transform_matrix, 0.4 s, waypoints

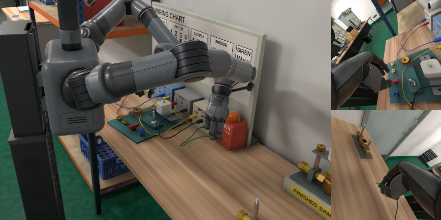R 497 -186 161, 0 0 -100, -61 -79 0, 6, tips 17 35 123, 24 57 125, 6 58 125, -14 43 56. L 319 167 178, 0 0 -100, 71 -71 1, 22, tips 16 -27 123, 25 -65 125, 6 -66 124, -13 -40 67. Base. Camera 73 -1092 747, 23 86 -45, 97 -25 2
right matrix: 0.791 -0.612 0.005 0.497 -0.612 -0.791 0.002 -0.186 0.003 -0.004 -1.000 0.161; gripper: 0.006; thumb: 0.017 0.035 0.123; index: 0.024 0.057 0.125; middle: 0.006 0.058 0.125; ring: -0.014 0.043 0.056
left matrix: 0.707 0.707 0.004 0.319 0.707 -0.707 -0.003 0.167 0.001 0.006 -1.000 0.178; gripper: 0.022; thumb: 0.016 -0.027 0.123; index: 0.025 -0.065 0.125; middle: 0.006 -0.066 0.124; ring: -0.013 -0.040 0.067
base: 0.000 0.000 0.000

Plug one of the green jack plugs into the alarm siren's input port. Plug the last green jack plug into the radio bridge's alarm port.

right matrix: 0.932 -0.363 0.002 0.493 -0.363 -0.932 -0.001 -0.131 0.002 0.000 -1.000 0.166; gripper: 0.000; thumb: 0.022 0.059 0.113; index: 0.023 0.042 0.119; middle: 0.006 0.048 0.120; ring: -0.013 0.043 0.056
left matrix: 0.572 0.820 -0.003 0.241 0.820 -0.572 0.003 0.217 0.001 -0.004 -1.000 0.176; thumb: 0.017 -0.028 0.123; index: 0.026 -0.065 0.125; middle: 0.006 -0.065 0.124
